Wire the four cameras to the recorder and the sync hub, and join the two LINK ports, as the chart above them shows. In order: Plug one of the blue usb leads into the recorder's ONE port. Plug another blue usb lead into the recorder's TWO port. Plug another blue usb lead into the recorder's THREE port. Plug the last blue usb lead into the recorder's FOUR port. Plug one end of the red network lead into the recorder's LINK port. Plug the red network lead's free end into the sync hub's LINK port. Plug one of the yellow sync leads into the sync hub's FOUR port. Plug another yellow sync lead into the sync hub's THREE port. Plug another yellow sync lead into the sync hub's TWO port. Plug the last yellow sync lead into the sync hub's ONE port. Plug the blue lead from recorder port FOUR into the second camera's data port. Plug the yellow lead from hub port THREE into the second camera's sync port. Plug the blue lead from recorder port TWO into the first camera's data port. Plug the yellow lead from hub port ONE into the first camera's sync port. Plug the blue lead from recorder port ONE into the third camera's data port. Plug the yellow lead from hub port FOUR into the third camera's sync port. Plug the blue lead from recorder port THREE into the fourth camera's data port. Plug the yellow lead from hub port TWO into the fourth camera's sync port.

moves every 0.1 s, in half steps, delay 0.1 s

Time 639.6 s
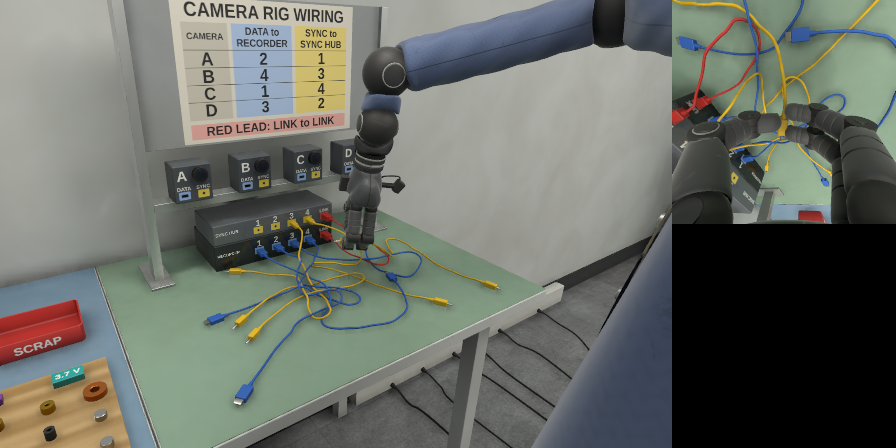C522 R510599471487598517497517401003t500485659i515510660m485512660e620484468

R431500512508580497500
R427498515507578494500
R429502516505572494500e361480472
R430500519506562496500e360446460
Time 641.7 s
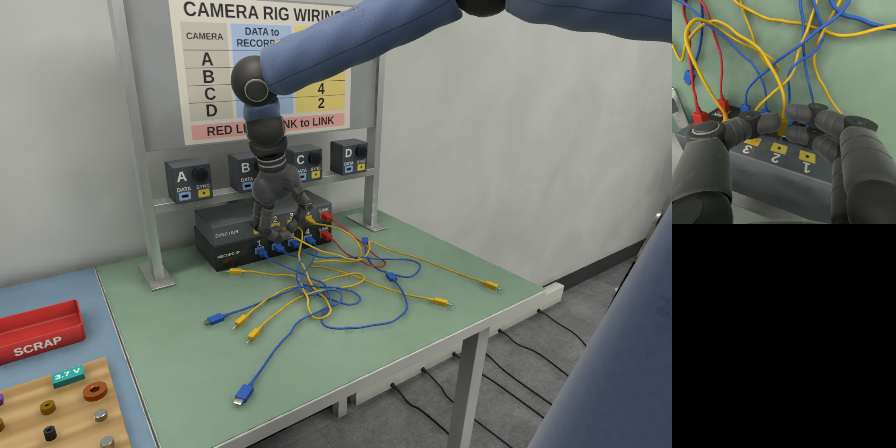C522 R476602487511596525423524441003t500485659i515510660m485512660e563472453

R490498513
R492500507
R495502506
R495502506
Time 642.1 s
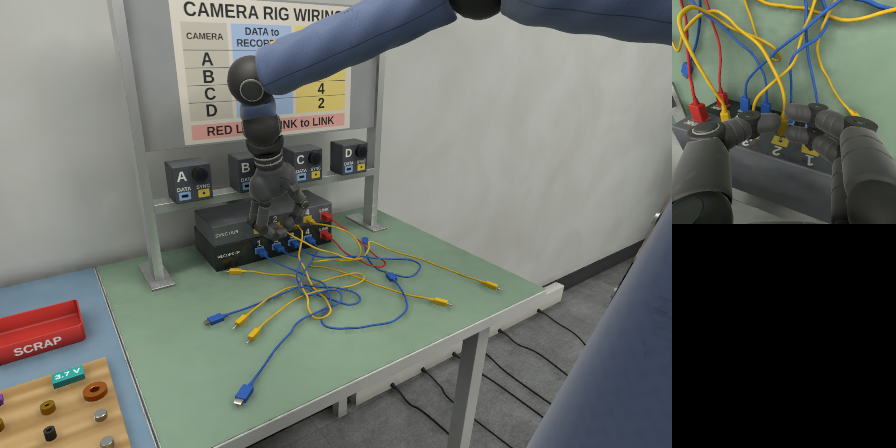C522 R474602490511596525423524441003t500485659i515510660m485512660e562474453

R496500505
R495498502
R496496500
R497494501
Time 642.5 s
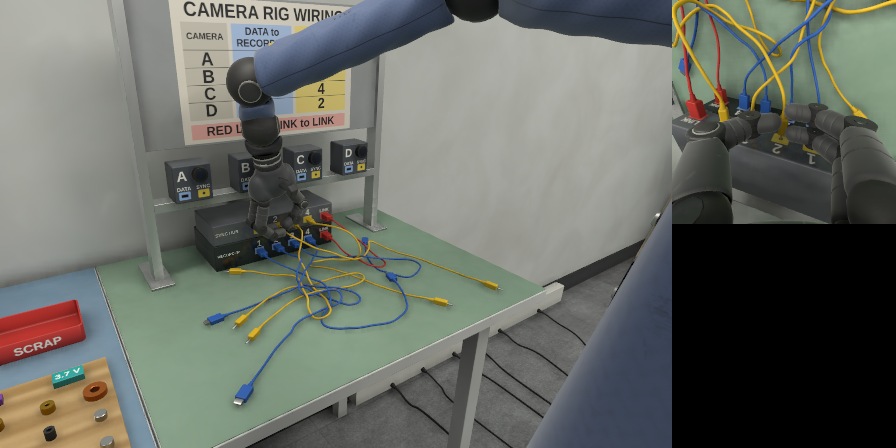C522 R473603491511596525423524441003t500485659i515510660m485512660e561474452

hold
hold
hold
R496496500
R493496506
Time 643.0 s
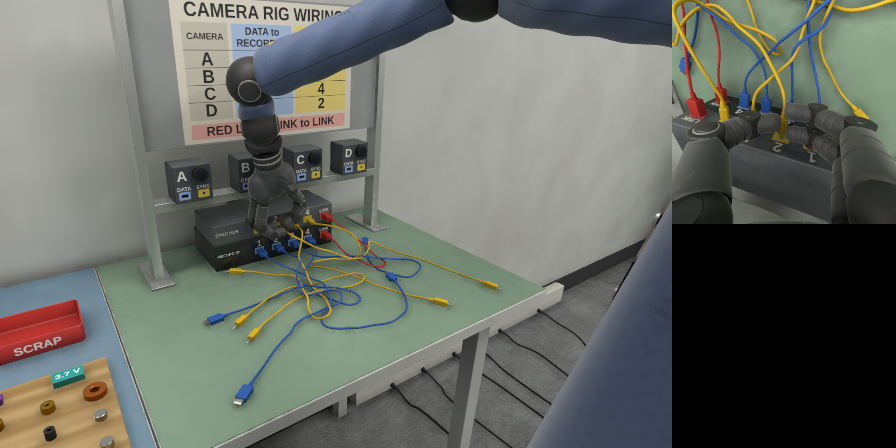C522 R473603491511596525423524441003t500485659i515510660m485512661e560474452

R492496507
R492496507
R491496511
R490496513
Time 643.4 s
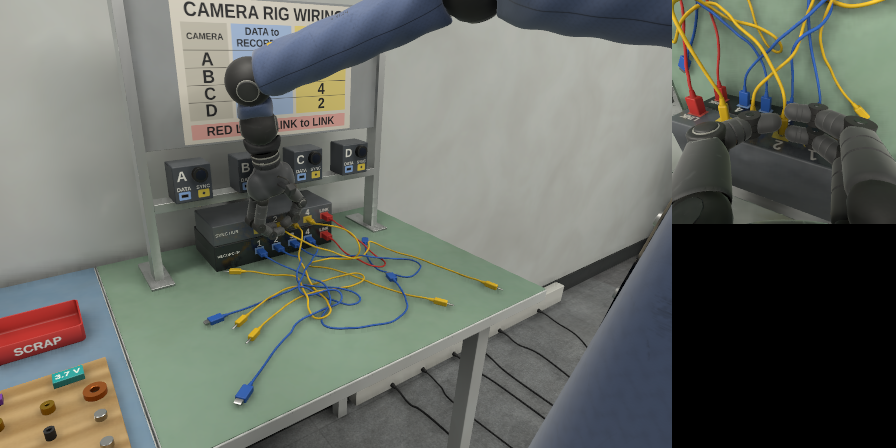C522 R472603492511596525423524441003t500485659i515510660m485512661e559475452

R491496511
hold
hold
R496496505
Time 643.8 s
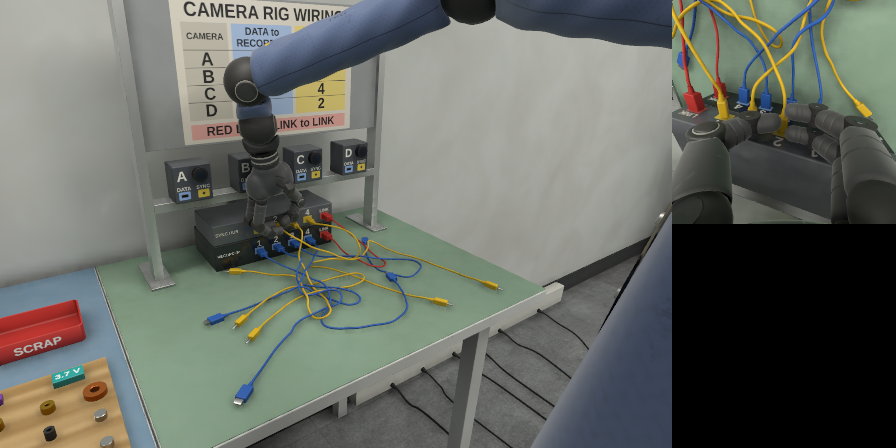C522 R471603494511596525423524441003t500485659i515510660m485512661e559475452

R497496503
R498496499
R502496496
R502496495
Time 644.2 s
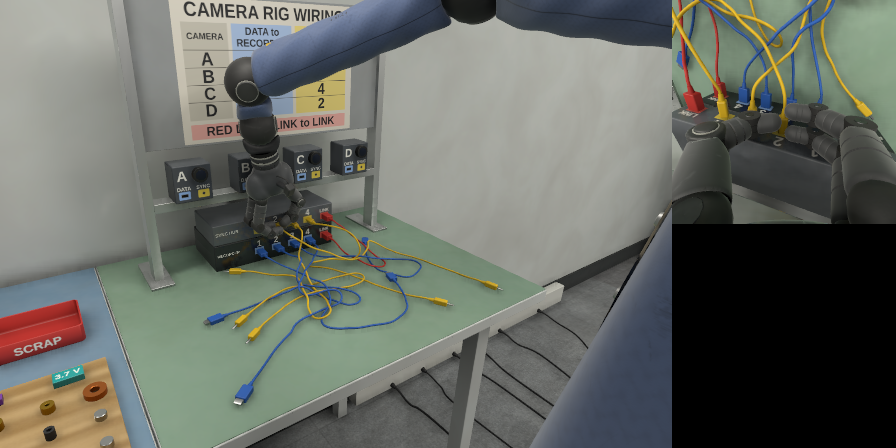C522 R471603494511596526423524441003t500485659i515510660m485512661e559475452

hold
hold
Rt500515490i500489493m500487492
Rt500506495i500498497m500496496
Rt500495499i500508500m500506499
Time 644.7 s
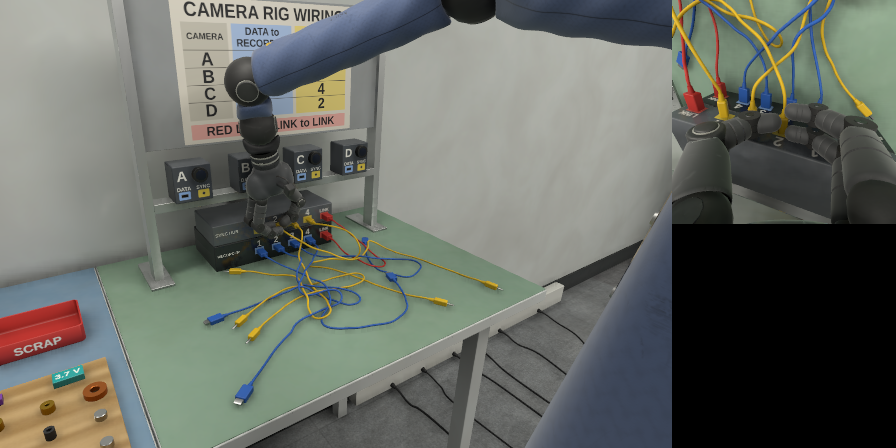C522 R472603493511596526423524441003t500485659i515510660m485512661e560475452

Rt500491500i500512500m500509499
Rt500490501i500512501m500510500
Rt500495500i500506500m500506500
R499498497i500502500
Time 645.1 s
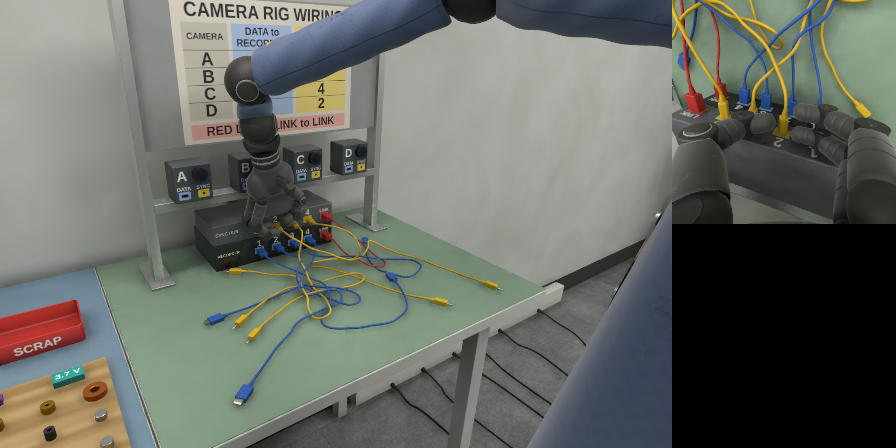C522 R472602493511596525423524441022t500477659i515521660m485521660e559475452

hold
hold
Rm500499500
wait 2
R507484484
R516470470500498500500
R519464454499486502500e535466510
